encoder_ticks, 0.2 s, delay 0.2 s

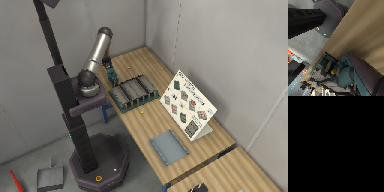R joints -45 73 15 86 -42 77 -4, 306 181 57, 0 -100 -1, -1 1 -100, 10, tips 15 29 124, 15 65 126, 7 43 74, -10 40 66, -21 39 60. Torso joints 825. Base. Camera -173 -1131 1488, 32 57 -75, 87 -49 1
1537,2880,2215,3029,1575,2926,2002,10,15,29,124,15,65,126,7,43,74,-10,40,66,-21,39,60,825,0,0,2048

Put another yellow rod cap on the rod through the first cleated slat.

1557,2727,2254,3150,1555,2847,1981,14,15,26,124,14,68,126,6,43,74,-10,40,66,-21,39,60,825,0,0,2048
